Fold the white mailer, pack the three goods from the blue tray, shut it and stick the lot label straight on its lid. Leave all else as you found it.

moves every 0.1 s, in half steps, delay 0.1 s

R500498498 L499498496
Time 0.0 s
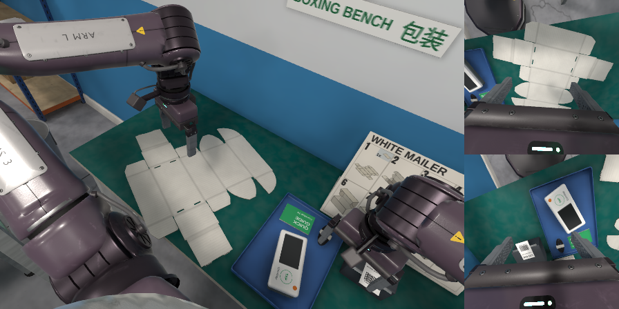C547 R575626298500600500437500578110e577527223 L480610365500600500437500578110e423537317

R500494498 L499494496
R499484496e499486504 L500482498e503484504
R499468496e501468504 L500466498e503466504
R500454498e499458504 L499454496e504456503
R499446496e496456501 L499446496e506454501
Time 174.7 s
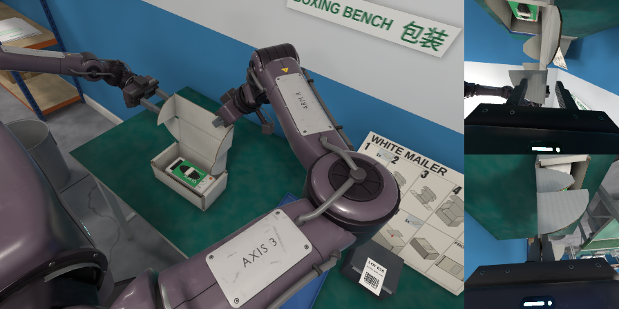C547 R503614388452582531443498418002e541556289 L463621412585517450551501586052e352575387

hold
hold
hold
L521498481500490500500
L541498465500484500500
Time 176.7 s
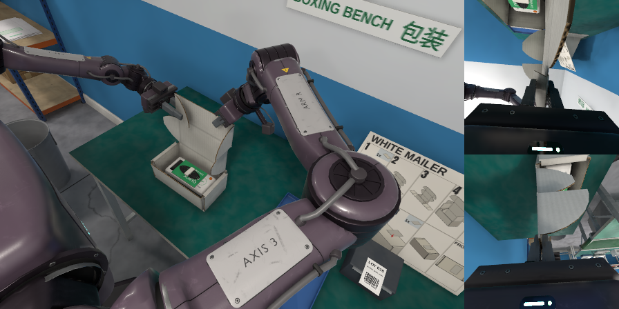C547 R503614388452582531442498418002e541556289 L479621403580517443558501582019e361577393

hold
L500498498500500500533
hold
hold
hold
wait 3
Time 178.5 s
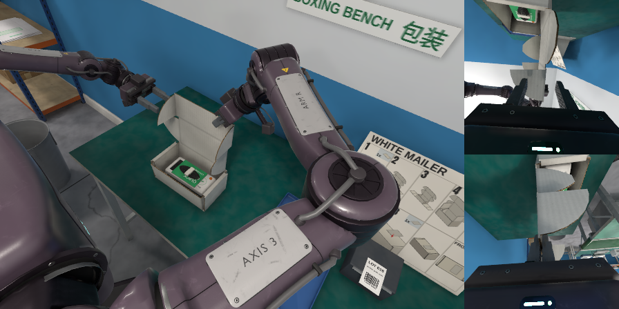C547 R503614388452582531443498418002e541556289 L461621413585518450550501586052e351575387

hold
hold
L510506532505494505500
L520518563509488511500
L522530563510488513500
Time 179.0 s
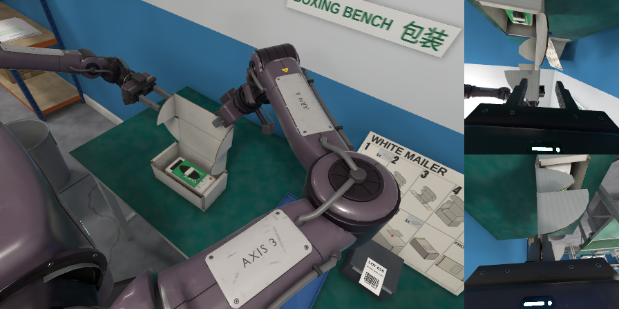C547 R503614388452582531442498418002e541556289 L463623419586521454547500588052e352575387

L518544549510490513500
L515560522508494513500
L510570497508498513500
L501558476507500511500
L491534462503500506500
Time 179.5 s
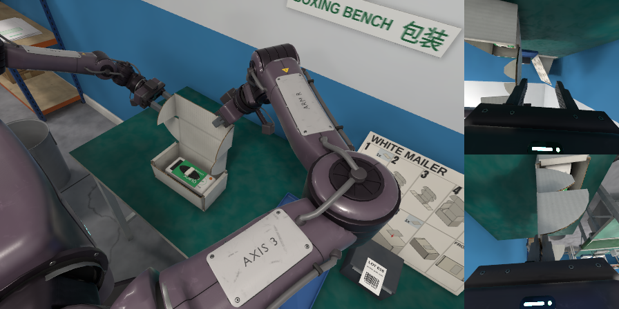C547 R503614388452582531443498418002e541556289 L467638427585535460543499590052e361577393

L484514451501500504500
L485502444
L498498439
L512498441e490496497
L525500447500502500500e504496503
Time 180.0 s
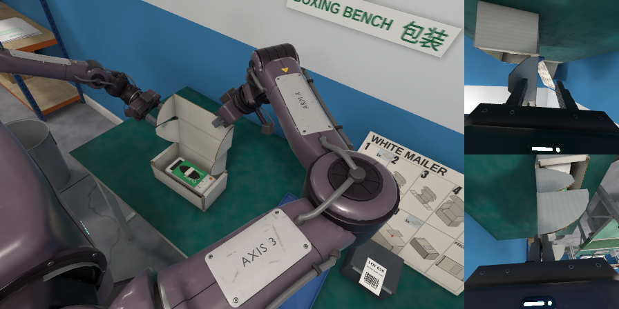C547 R503614388452582531443497418002e541556289 L464641415584537461543499590052e355577389

L535500452500506500500
L542498457500514500500
L547496464500520500500
L554496473502520500500
L553496481502516500500
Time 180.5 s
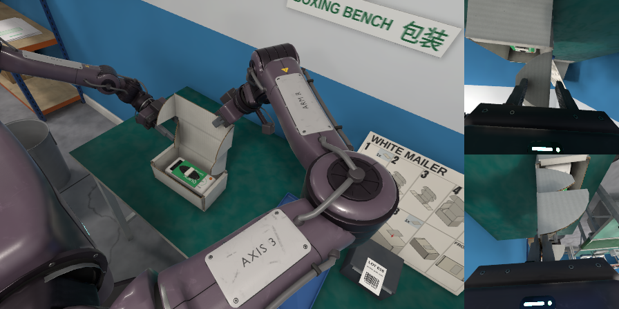C547 R503614388452582531443497418002e541556289 L474641403580537453551499586052e360577392

L532496488500510500500
L509496495
hold
hold
L500498498
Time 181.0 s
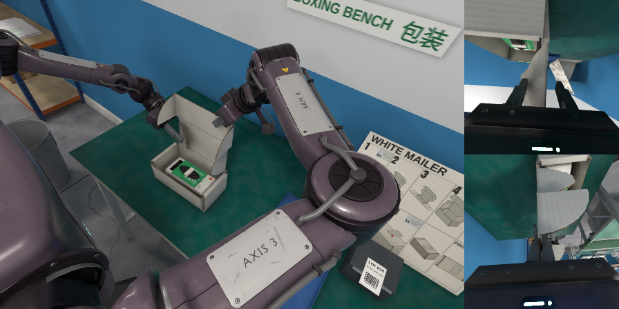C547 R503614388452582531443498418002e541556289 L481641401576537447558499581052e368578395

L502498498500498500460
L500498498500500500460
L498498498500500500460
hold
hold
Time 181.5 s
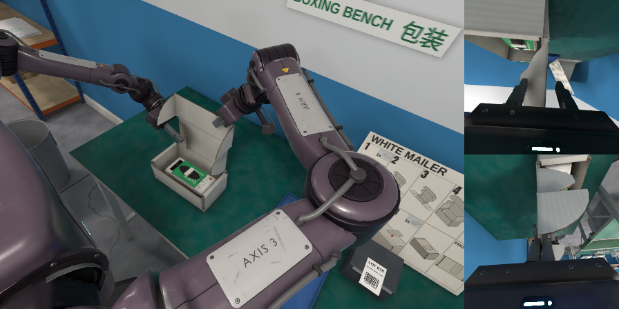C547 R503614388452582531443498418002e541556289 L481641401576537447558499582051e368578395

L500498498502500500465
hold
hold
L501500496500500500497
hold
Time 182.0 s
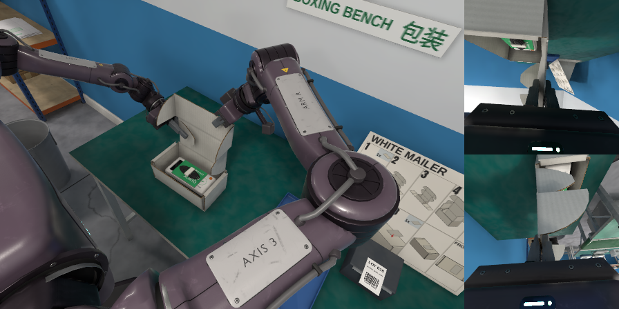C547 R503614388452582531443498418002e541556289 L481641401576538447558499581009e368578395

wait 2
L501498496500498500540
L501498496500498500540
L501498496500498498540
L501498496500498498540
L501498496500498500539
hold
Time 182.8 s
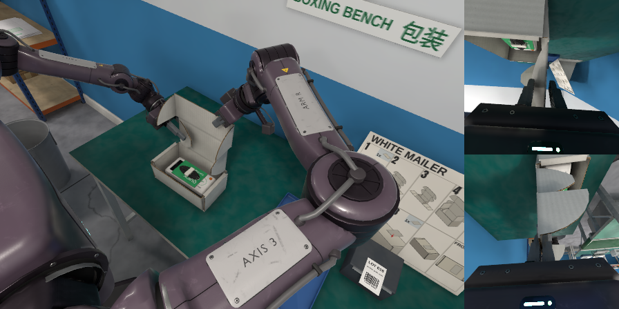C547 R503614388452582531443497418002e541556289 L481641401576537447558499581034e368578395

hold
hold
L487498504500498500500
L465498519500494500500
L447496531500492500500
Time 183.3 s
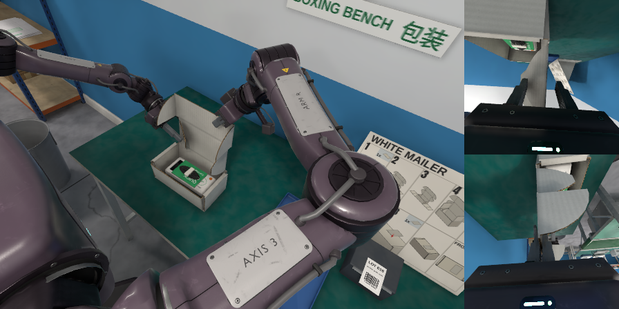C547 R503614388452582531443498418002e541556289 L480641402576538447557499582051e367578395

L441496534500492498500
L441492536502494500500
L443488537501494504500
L448482541510500513500
L447476547520512529500e524452513
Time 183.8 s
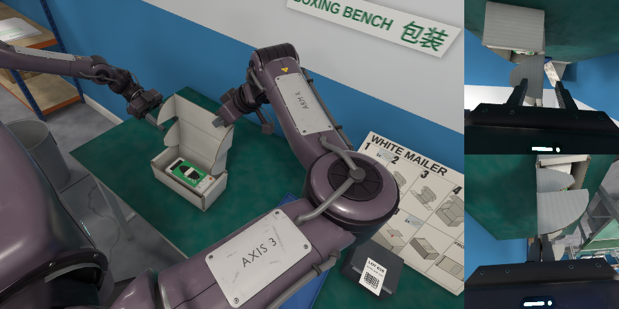C547 R503614388452582531443498418002e541556289 L463640413579540453551499586051e357575391

L460472539520514531500e538452517
L481480518512508518500
hold
hold
hold
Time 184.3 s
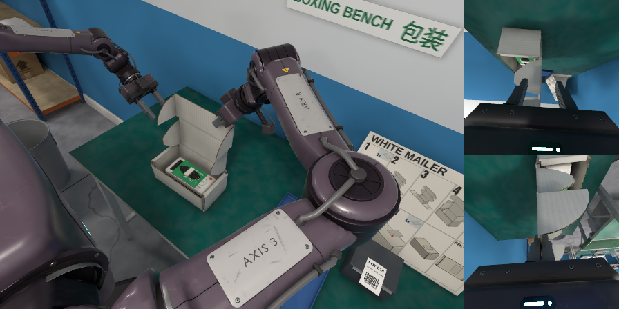C547 R503614388452582531443498418002e541556289 L456636420568557453557499582051e360568392

hold
hold
L503498496
hold
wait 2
L522516471488492482500
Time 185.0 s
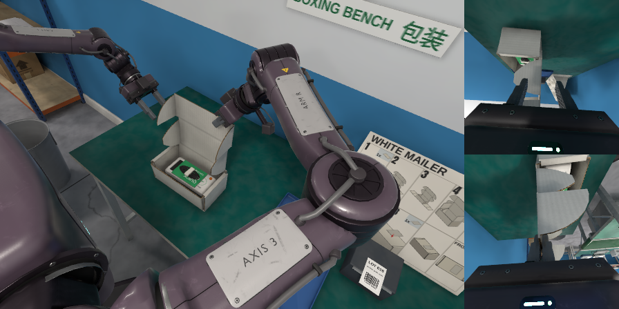C547 R503614388452582531443498418002e541556289 L457636420567557453558499582051e360568393

L545530448476482467500
L544524445479480473500
L538508455490484487500
L538502459497490494500
L539500463500498498500
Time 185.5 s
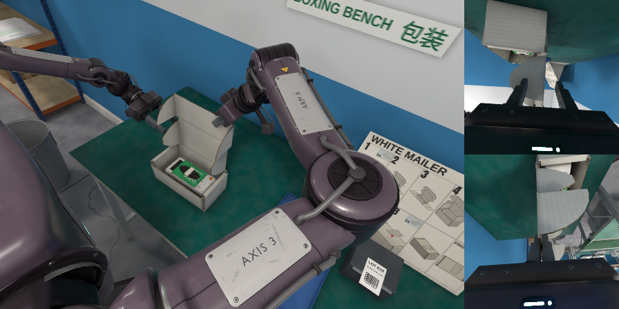C547 R503614388452582531443498418002e541556289 L466641410581538456547501588051e356575390

L540498469500508500500
L544498474500516500500
L545498478500518500500
L543498480500514500500
L526498487502508500500
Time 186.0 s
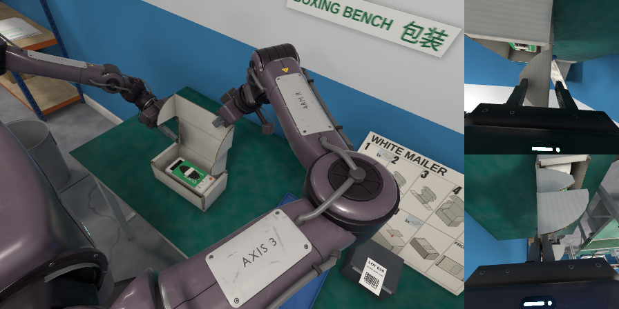C547 R503614388452582531443497418002e541556289 L478641402578537449554501584051e364577394

hold
L499498496
hold
hold
hold
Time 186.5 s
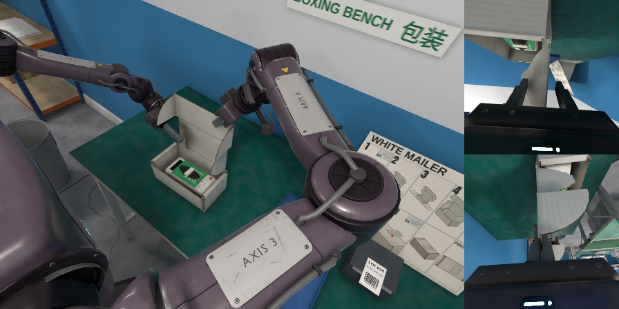C547 R503614388452582531443498418002e541556289 L481641401576538447557500582051e367578395

hold
L500498500
hold
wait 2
L500498498500500498460
L500498498500500498460
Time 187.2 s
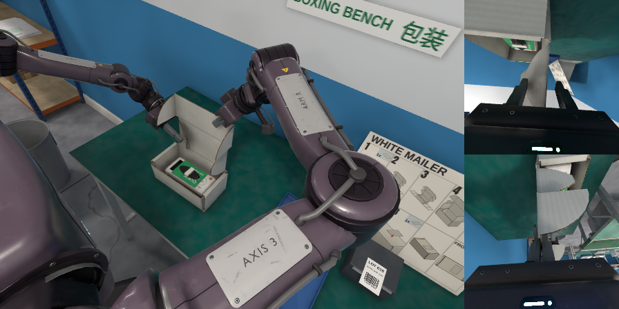C547 R503614388452582531443498418002e541556289 L481641401576538447557500582052e367578395

L501500496500500500460
hold
hold
L498498498500500500466
hold
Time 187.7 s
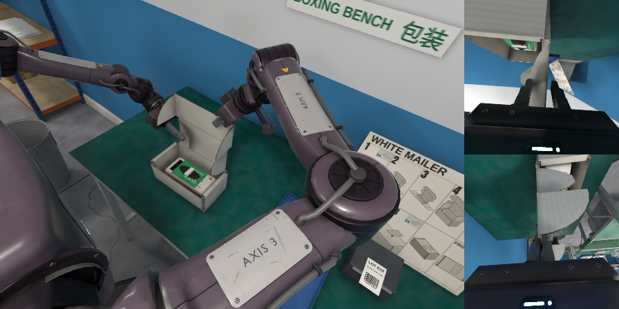C547 R503614388452582531443498418002e541556289 L481641401576537447558500582027e368578395

hold
hold
hold
R501498496 L499498496500498500497
hold
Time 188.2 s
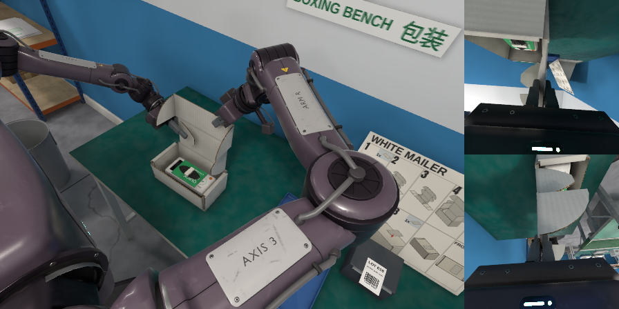C547 R503614388452582531443497418002e541556290 L481641401576537446558500582008e368578395

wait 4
L501496496
hold
hold
L501498496500500500540
L501498496500500500540
L501498496500498500540
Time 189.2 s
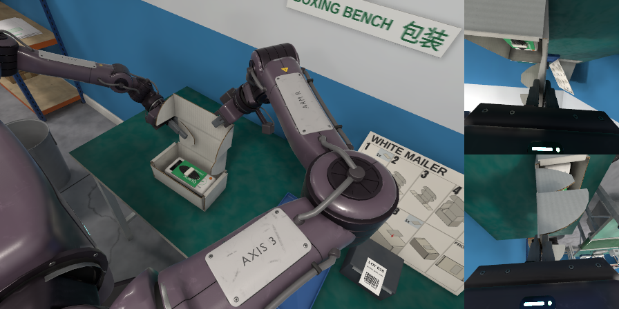C547 R503614388452582531443497418002e541556290 L481641401576537446558500582008e368578395

L501498496500498500540
L500496498502500500533
hold
hold
hold
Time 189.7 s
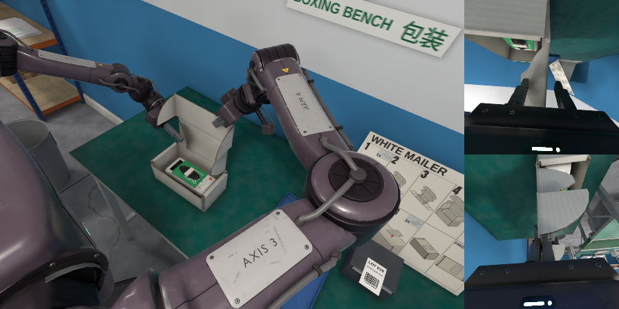C547 R503614388452582531442497418002e541556289 L481641401576538446558500582052e367578395

L496498499500498500500
L478496513500496500500
L456496526500494500500
L443496533500492498500
L441496534500492500500e472488486
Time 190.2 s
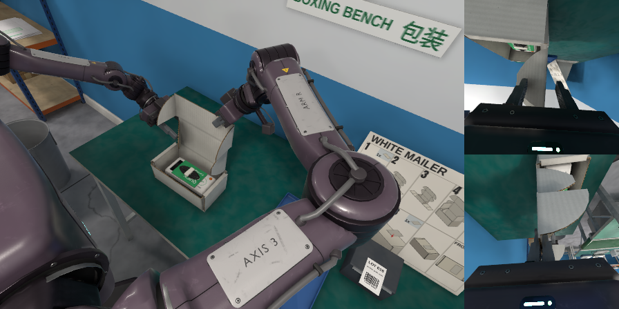C547 R503614388452582531443498418002e541556289 L474641406577538449555500584052e364577394

L443492535502494502500e479482493
L447486537505496507500e483484492
L448480543515506522500e508470503
L449474546521514535500
L470476528517512524500
